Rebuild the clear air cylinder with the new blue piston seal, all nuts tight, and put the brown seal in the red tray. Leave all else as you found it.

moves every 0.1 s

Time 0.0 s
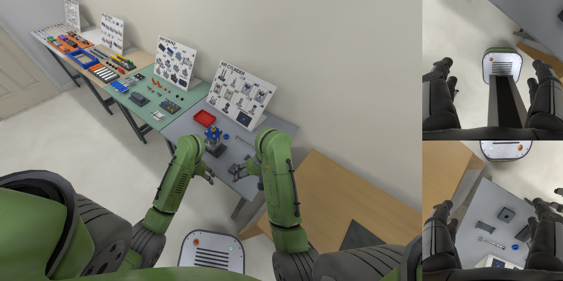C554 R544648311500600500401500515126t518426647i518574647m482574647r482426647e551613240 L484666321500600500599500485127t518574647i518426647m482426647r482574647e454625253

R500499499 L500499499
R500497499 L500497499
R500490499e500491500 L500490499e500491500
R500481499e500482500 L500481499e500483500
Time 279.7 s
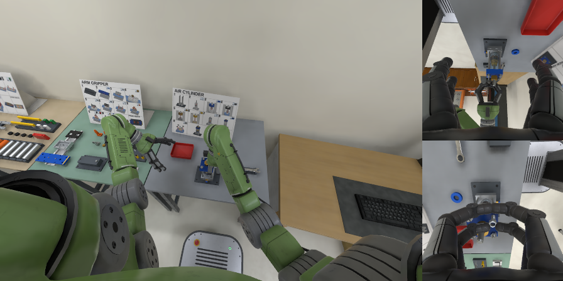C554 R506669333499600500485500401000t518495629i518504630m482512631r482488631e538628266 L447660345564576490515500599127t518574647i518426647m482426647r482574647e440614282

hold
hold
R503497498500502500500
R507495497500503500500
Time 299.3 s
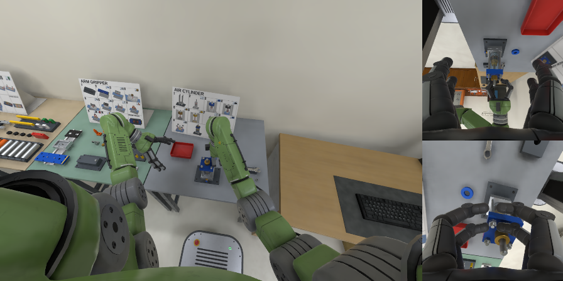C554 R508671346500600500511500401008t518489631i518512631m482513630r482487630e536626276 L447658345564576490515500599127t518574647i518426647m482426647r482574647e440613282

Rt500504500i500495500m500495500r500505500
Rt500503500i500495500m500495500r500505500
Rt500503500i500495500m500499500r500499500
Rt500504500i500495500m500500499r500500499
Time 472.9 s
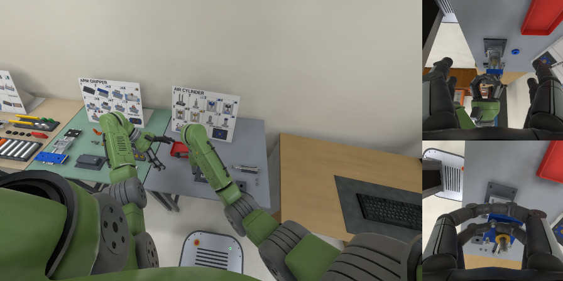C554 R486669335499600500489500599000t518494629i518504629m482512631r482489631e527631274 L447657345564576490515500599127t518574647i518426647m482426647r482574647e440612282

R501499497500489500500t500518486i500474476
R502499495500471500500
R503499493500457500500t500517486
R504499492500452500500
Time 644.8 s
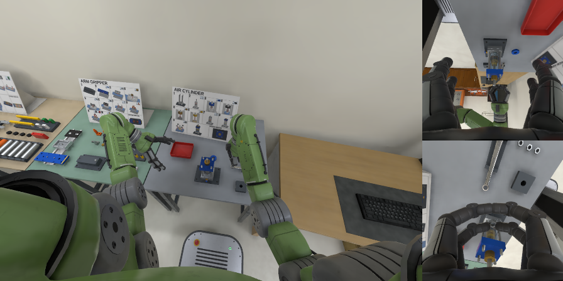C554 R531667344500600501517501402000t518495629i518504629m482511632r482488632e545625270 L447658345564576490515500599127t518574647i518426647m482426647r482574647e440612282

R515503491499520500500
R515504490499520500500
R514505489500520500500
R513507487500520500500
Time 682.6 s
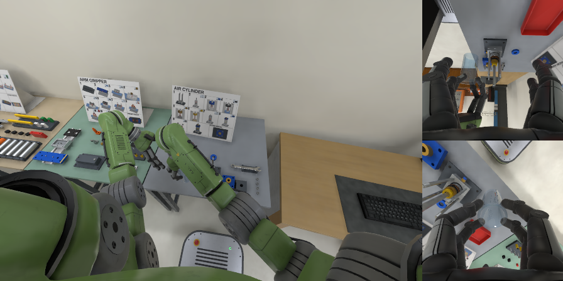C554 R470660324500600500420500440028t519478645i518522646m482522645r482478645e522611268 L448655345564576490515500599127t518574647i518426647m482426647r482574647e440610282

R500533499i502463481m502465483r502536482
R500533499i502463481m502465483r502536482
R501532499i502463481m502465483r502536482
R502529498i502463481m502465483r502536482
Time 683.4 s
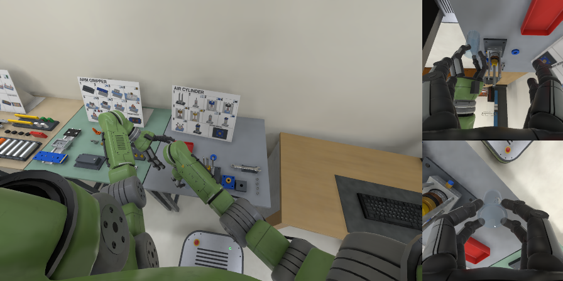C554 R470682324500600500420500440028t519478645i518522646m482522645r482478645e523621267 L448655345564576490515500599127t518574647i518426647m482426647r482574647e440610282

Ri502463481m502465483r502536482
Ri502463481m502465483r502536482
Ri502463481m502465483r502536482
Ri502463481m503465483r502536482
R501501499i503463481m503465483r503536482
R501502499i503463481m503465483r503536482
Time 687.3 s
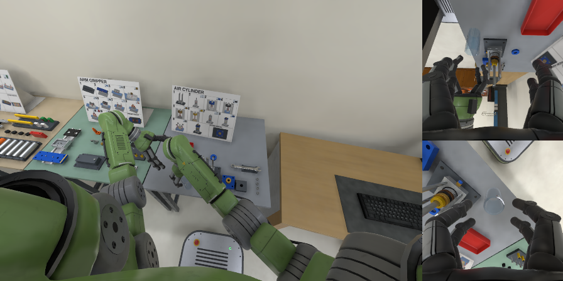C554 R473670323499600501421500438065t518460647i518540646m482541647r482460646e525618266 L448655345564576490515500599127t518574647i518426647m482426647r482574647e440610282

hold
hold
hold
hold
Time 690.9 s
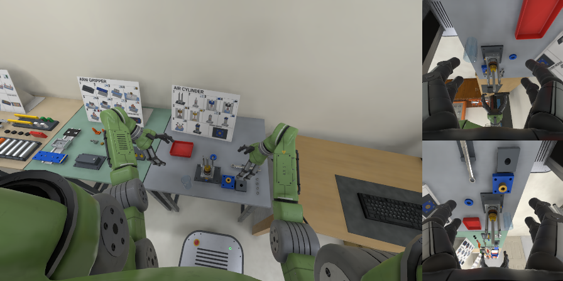C554 R538660334460591506485500401120t518432647i518568647m482568647r482432646e554618255 L447654347553585495520493598106t518561647i518439647m482439647r482561647e442609280

L500498506509505514500t500494500i500511500m500511500r500489500
L500497507510505515500t500495500i500511500m500511500r500489500
L499498508510505516500t500495500i500511500m500511500r500489500
L499498508510505516500t500493500i500504500m500504500r500496500
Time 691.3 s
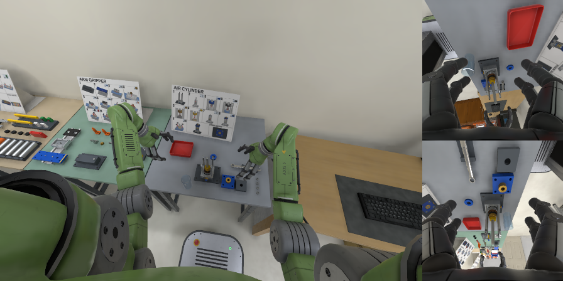C554 R538660334460591506485500401120t518432647i518568647m482568647r482432646e554618255 L446654351534594505529485594086t518554647i518452647m482452647r482548647e446611277

L499498508510504516500t500492500i500504500m500504500r500496500
L500498508509504516500t500499500
L500498509509504516500t500493500i500518498m500518498r500482498
L499498510509504516500t500500499i500501500m500501500r500499500
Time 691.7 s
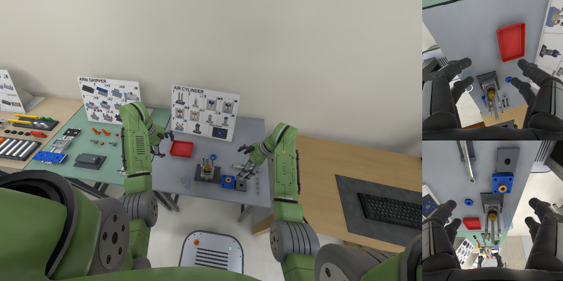C554 R538660334460591506485500401120t518432647i518568647m482568647r482432646e554618255 L445653356512598516539480590070t518547647i518462646m482462646r482538646e450614273

L499499510510504516500t500497500i500502500m500502500r500498500
L500499510510504516500t500499500i500492501m500492501r500508501
L500499509510504517500
L500499509510505517500
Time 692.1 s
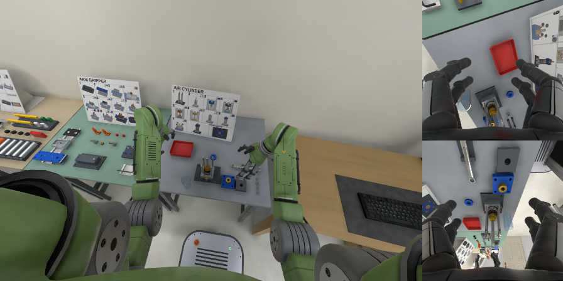C554 R538660334460591506485500401120t518432647i518568647m482568647r482432646e554618255 L444653361491595529549479585074t518545647i518456647m482456647r482544647e453617270

L499499510510505516500
L499499510510504516500
L499499510510504516500
L500500509510505515500
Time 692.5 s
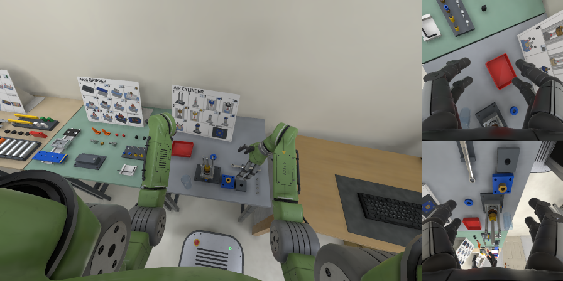C554 R538660334460591506485500401120t518432647i518568647m482568647r482432646e554618255 L443653366472586543559480578074t518545647i518455647m482455647r482545647e455621266

L499500509510506515500
L499500509511506515500
L499500509511506515500
L499500508511506515500
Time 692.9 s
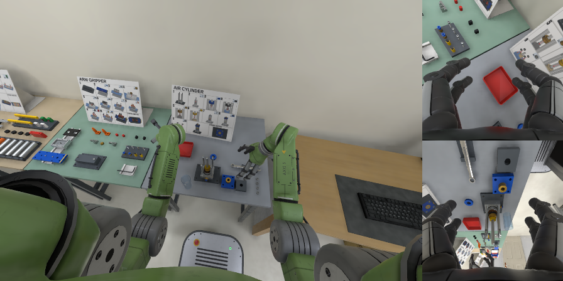C554 R538660334460591506485500401120t518432647i518568647m482568647r482432646e554618255 L442653370461573556568482571075t518545647i518455647m482455647r482545647e455625261

L499500509511507515500
L499501508511508514500
L499500508511508513500
L500500507512509513500
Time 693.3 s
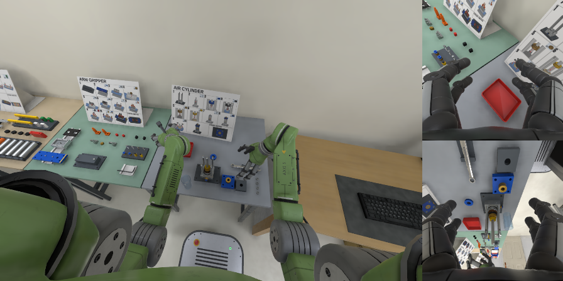C554 R538660334460591506485500401120t518432647i518568647m482568647r482432646e554618255 L441652375455553572580487559075t518545647i518455647m482455647r482545647e454629256

L500500507512509512500
L499501507512510511500
L499501507512511511500
L499501506513512509500
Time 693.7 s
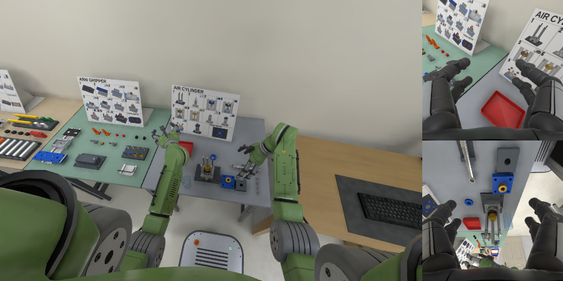C554 R538660334460591506485500401120t518432647i518568647m482568647r482432646e554618255 L442652379460533585589492545075t518545647i518455647m482455647r482545647e453633250

L499501505513513508500
L499501505512514506500
L499501504512515504500
L499500502511516502500
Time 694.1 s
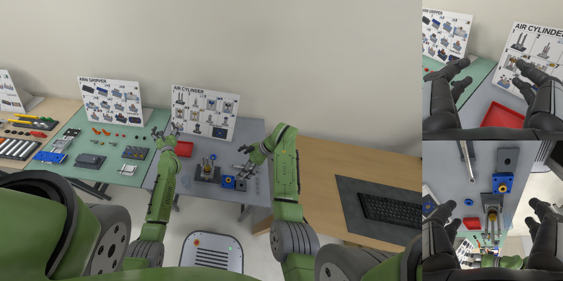C554 R538660334460591506485500401120t518432647i518568647m482568647r482432646e554618255 L442653381476515596596493525075t518545647i518455647m482455647r482545647e453636245

L499500501510517502500
Re500504502 L499500499510517501500
L500501498509518500500
L503501496507519500500
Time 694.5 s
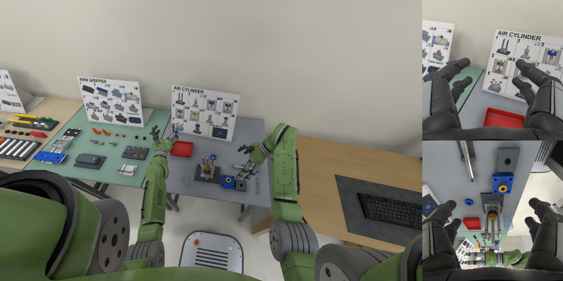C554 R538660334460591506485500401120t518432647i518568647m482568647r482432646e554619255 L442653382497504600600492503075t518545647i518455647m482455647r482545647e455634244

L506502493505519500500
L509503491503519500500
L511504490502519500500
L512505489501520501500
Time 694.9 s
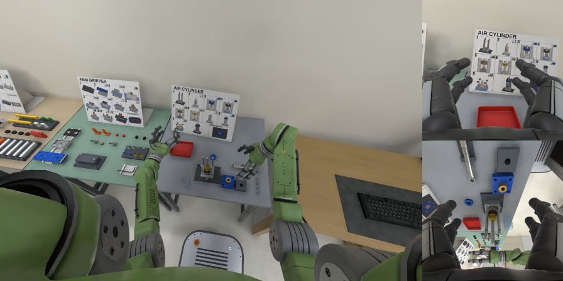C554 R538660334460591506485500401120t518432647i518568647m482568647r482432646e554619255 L447654378527498596596492473075t518545647i518455647m482455647r482545647e455631248

L513505488500520501500
L515505487499520501500
L516505486499520502500
L516506486498520502500
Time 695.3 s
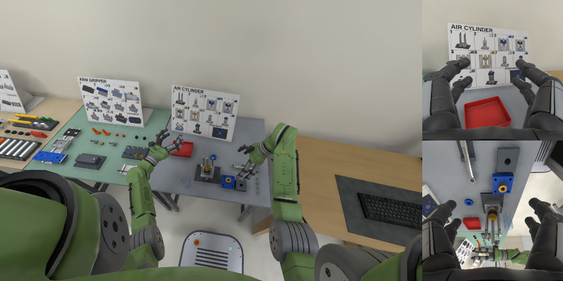C554 R538660334460591506485500401120t518432647i518568647m482568647r482432646e554619255 L452657373549500587587493451075t518545647i518455647m482455647r482545647e453631253

L516506486498519503500
L517506485497519504500
L517505484497519504500
L516504485497519505500
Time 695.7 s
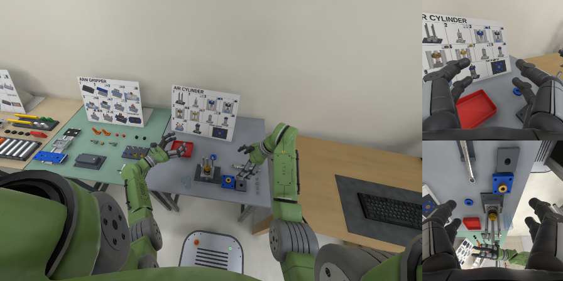C554 R538660334460591506485500401120t518432647i518568647m482568647r482432646e554619255 L460660367570506571572494430075t518545647i518455647m482455647r482545647e451631257

L516505485497519505500
L516505486497519506500
L517505486497519507500
L516504486498519507500
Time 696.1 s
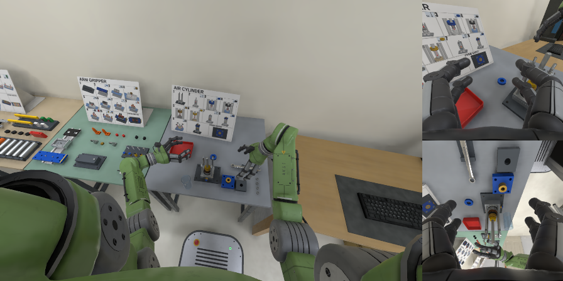C554 R538660334460591506485500401120t518432647i518568647m482568647r482432646e554619255 L467663360585515551552495414075t518545647i518455647m482455647r482545647e448630263

L516505485498519507500
L516504486498518508500
L515504486498518509500
L515504486498518509500
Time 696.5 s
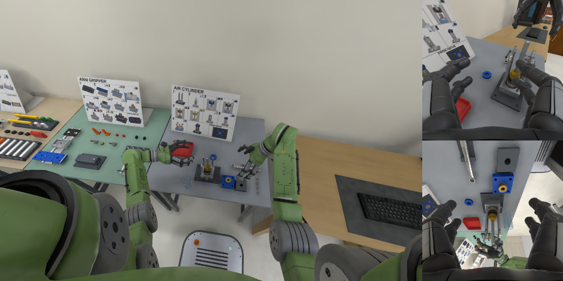C554 R538660334460591506485500401120t518432647i518568647m482568647r482432646e554619255 L473665353593526527529497404075t518545647i518455647m482455647r482545647e446628269

L514504486499517509500
L514503487500517509500
L514504486500517509500
L513503488501515509500
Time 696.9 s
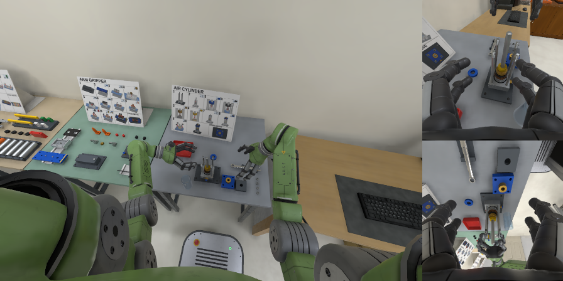C554 R538660334460591506485500401120t518432647i518568647m482568647r482432646e554619255 L480668347592539502502499400075t518545647i518455647m482455647r482545647e446626274

L511502489501513508500
L508501491501510506500
L506501493501508505500
L503500496
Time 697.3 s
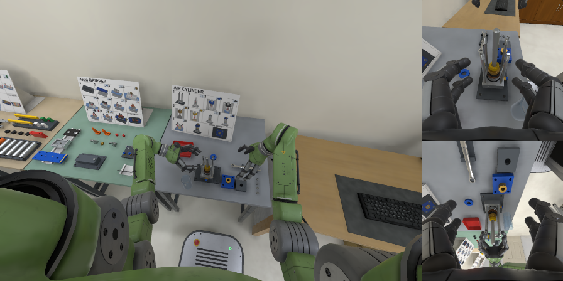C554 R538660334460591506485500401120t518432647i518568647m482568647r482432646e554619255 L482669343588546491490500400075t518545647i518455647m482455647r482545647e447624276

hold
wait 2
L503501498500500499500
L506502498500501498500
L509505498499501497500
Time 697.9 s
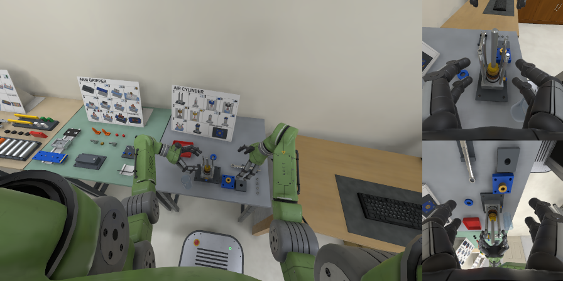C554 R538660334460591506485500401120t518432647i518568647m482568647r482432646e554619255 L484670343588546490488500401075t518545647i518455647m482455647r482545647e447624276

L512507498499501496500
L514509496499501495500
L515509496500501495500
L515509497500501495500
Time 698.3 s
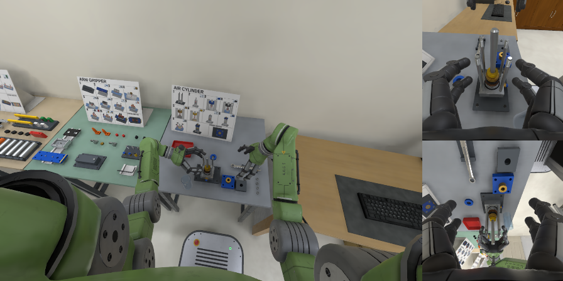C554 R538660334460591506485500401120t518432647i518568647m482568647r482432646e554619255 L489673342591540487486499401075t518545647i518455647m482455647r482545647e448626277

L515510497500501495500
L515509497500501496500
L515507497
L511505498500500499500
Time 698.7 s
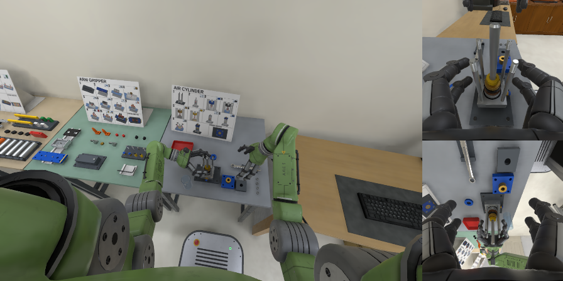C554 R538660334460591506485500401120t518432647i518568647m482568647r482432646e554619255 L495677341593535486485500401075t518545647i518455647m482455647r482545647e449628278

L507503498
hold
hold
L500500499
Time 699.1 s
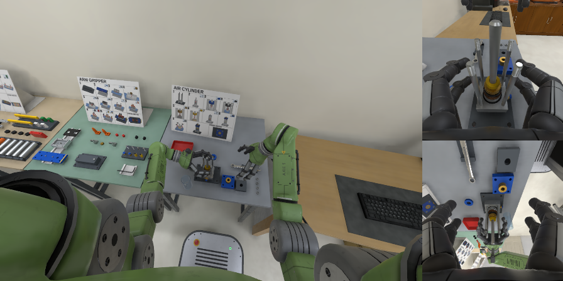C554 R538660334460591506485500401120t518432647i518568647m482568647r482432646e554619255 L497677341593534486485500401075t518545647i518455647m482455647r482545647e450628278

hold
L500499499
hold
L499498499
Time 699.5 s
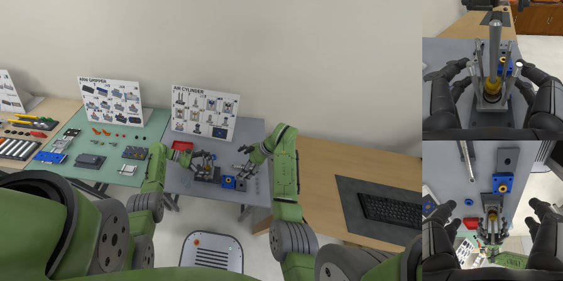C554 R538660334460591506485500401120t518432647i518568647m482568647r482432646e554619255 L497678341593534486485500401075t518545647i518455647m482455647r482545647e450628278

hold
L500498499
hold
hold
Lm500509500r500491500
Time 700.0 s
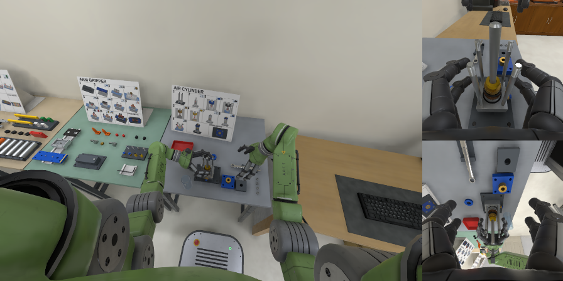C554 R538660334460591506485500401120t518432647i518568647m482568647r482432646e554619255 L497677341593534486485500401075t518545647i518455647m482455647r482545647e450628278

hold
Lm500508500r500492500
Lm500507501r500493501
Lm500507501r500493501
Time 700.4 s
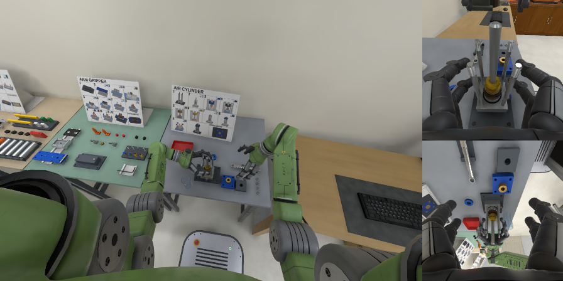C554 R538660334460591506485500401120t518432647i518568647m482568647r482432646e554619255 L497677341593534486485500401075t518545647i518455647m482464647r482536647e450628278

Lm500507500r500493500
Lm500508500r500492500
Lm500508500r500492500
Lm500507500r500493500
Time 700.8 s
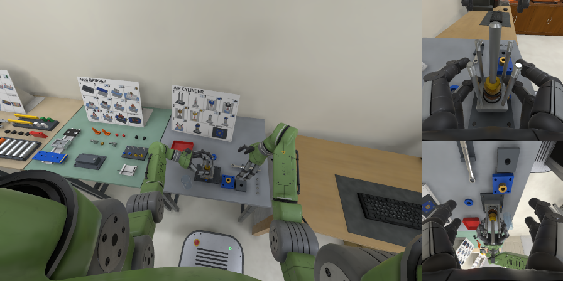C554 R538660334460591506485500401120t518432647i518568647m482568647r482432646e554619255 L497677341593534486485500401075t518545647i518455647m482473648r482527648e450628278

Lm500508499r500492499
Lm500508499r500492499
hold
Lr500495499
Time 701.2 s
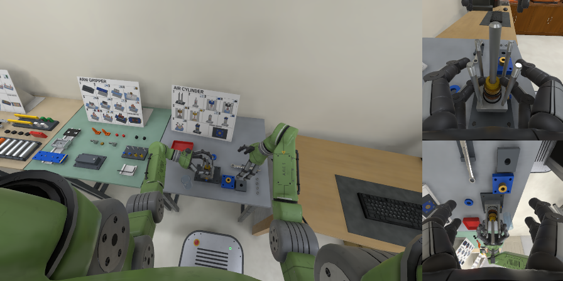C554 R538660334460591506485500401120t518432647i518568647m482568647r482432646e554619255 L497677341593534486485500401075t518545647i518455647m482481647r482520647e450628278

Lm500506499r500492499
L500498498m500509498r500491498
L500496498m500510497r500490497
L500494499
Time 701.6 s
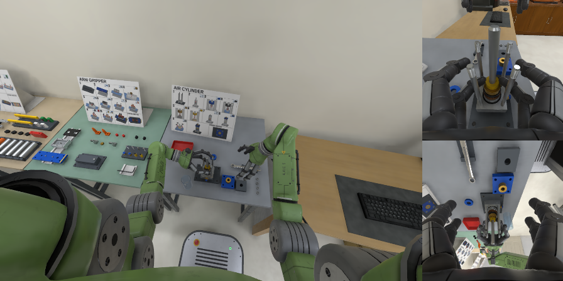C554 R538660334460591506485500401120t518432647i518568647m482568647r482432646e554619255 L497676341593535486485500401075t518545647i518455647m482481648r482518648e450628278

L500492499
L500489498
L500486498
L500483499
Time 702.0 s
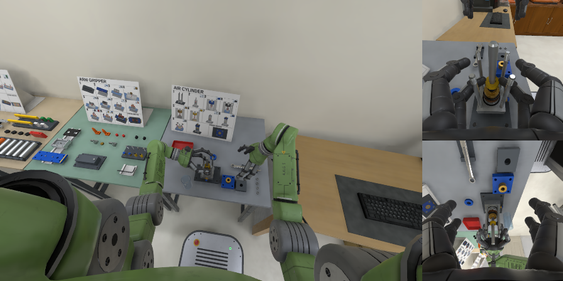C554 R538660334460591506485500401120t518432647i518568647m482568647r482432646e554619255 L497672341593535486485500401075t518545647i518455647m482481648r482518648e450627276

L500479499
L500477499
L500477499
L500477500
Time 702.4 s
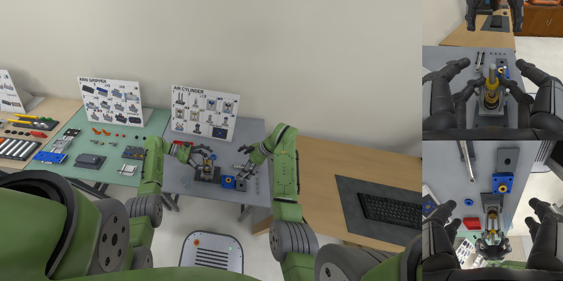C554 R538660334460591506485500401120t518432647i518568647m482568647r482432646e554619255 L497662341593535486485500401075t518545647i518455647m482481647r482518648e450625275

L500477499
L500477499
L500477499
L500477499
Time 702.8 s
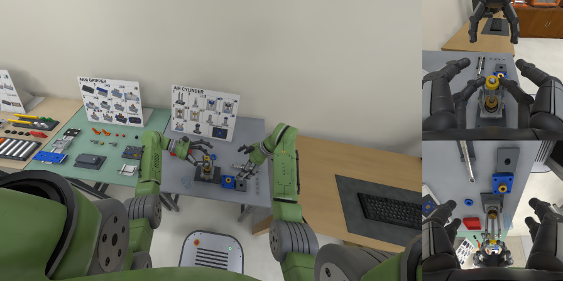C554 R538660334460591506485500401120t518432647i518568647m482568647r482432646e554619255 L497654341593535486485500401075t518545647i518455647m482481647r482518648e450622274

L500478499
L499484499
L497490499
L495495500
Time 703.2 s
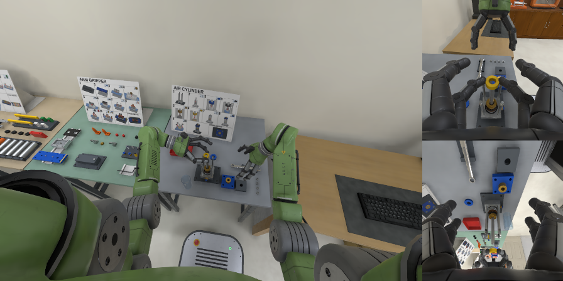C554 R538660334460591506485500401120t518432647i518568647m482568647r482432646e554619255 L496647341593535486485500401075t518545647i518455647m482481647r482518647e450619273

L493498501500499499500
L489500502500497500500
L484501503500496500500
L479503505500494500500
